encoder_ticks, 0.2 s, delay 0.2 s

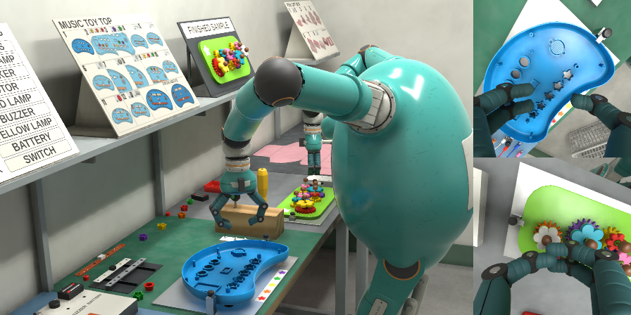R joints 81 82 -95 131 78 -64 -48, 317 -278 76, 0 0 -100, -43 90 0, 0, tips 0 -3 126, 12 1 128, -12 1 129. L joints 109 102 -125 136 -95 60 -90, 277 360 123, 0 0 -100, -78 -63 0, 44, tips 0 31 129, 12 -30 130, -12 -30 131. Torso joints 485. Base. Camera -385 1658 677, 44 -86 -25, -89 -45 -3
2966,2978,970,3535,2937,1318,1507,0,0,-3,126,12,1,128,-12,1,129,3289,3209,624,3593,965,2727,1021,44,0,31,129,12,-30,130,-12,-30,131,485,0,0,2048

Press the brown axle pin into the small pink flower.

2964,2909,986,3500,2933,1303,1642,0,0,2,123,12,-4,126,-12,-4,126,3289,3209,624,3594,964,2727,1023,44,0,30,129,12,-29,130,-12,-29,130,485,0,0,2048
